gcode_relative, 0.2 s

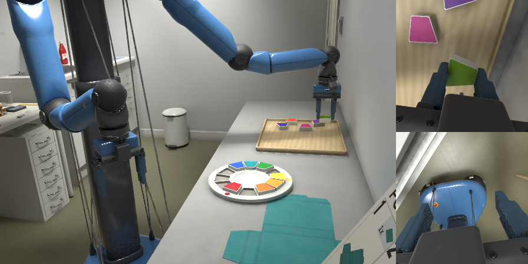R 439 -142 87, 0 0 -100, 0 -100 0, 94. L 398 693 77, 0 0 -100, 78 62 0, 40. Camera 1193 -393 474, -80 51 -32, 55 83 -6

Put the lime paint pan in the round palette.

T2 G91 G1 X6.2 Y-20.7 Z0.0 A0.1 B0.0 C-7.1 S34.4
